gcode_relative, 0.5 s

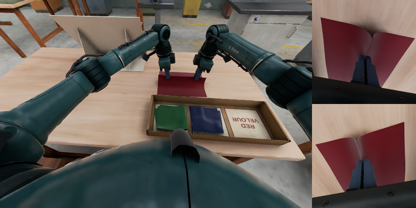R 617 -108 46, 1 10 -100, -100 -8 -2, 2. L 602 37 47, 3 -22 -97, 100 8 2, 2. Base. Head 10 52. Camera 103 13 441, 61 11 -79, 17 -98 0

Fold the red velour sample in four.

T1 G91 G1 X7.3 Y1.9 Z56.9 A0.5 B-6.1 C-0.4 S3.6
T2 G91 G1 X8.3 Y-0.3 Z56.4 A0.7 B-6.1 C-0.7 S3.7
